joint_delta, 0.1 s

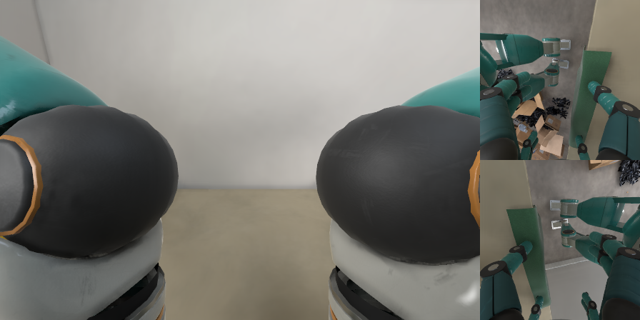R joints 89 44 -97 129 84 -68 -78, 220 -77 31, -26 0 -96, -96 -1 26, 89, tips 0 -53 146, 12 53 147, -12 53 147. L joints 96 41 -103 128 87 -61 -77, 220 70 32, -27 0 -96, 96 0 -27, 89, tips 0 53 145, 12 -53 146, -12 -53 147. Torso joints 468. Base. Head 0 14. Camera 200 0 288, 97 0 -25, 0 -100 0

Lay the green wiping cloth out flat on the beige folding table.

R499503501491509501485503t500497499i500501500m500500500 L498501500492508500487501t500501500i500500500m500500500 B500500500
